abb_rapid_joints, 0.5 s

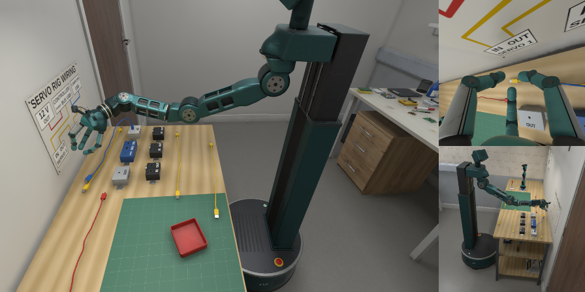R joints 3 58 43 67 -53 110, 797 106 145, 47 43 -77, -51 -58 -63, 28, tips 0 -22 152, 19 11 152, -19 11 152. Torso joints 534. Base. Camera 324 857 701, -6 -82 -57, -100 3 6
MoveAbsJ [3.3,58.4,43.4,67.1,-53.4,109.9], vmax, fine, tool0;
g_MoveTo 27.6;
Set_thumb [0.0,-22.5,152.2];
Set_index [18.9,10.9,152.3];
Set_middle [-19.0,11.0,152.0];
Set_torso [533.6];
Set_base [0.0,0.0,0.0];

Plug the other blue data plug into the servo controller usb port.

MoveAbsJ [3.0,60.2,39.7,68.3,-51.5,111.7], vmax, fine, tool0;
Set_index [18.7,10.6,152.2];
Set_middle [-19.2,11.0,152.1];
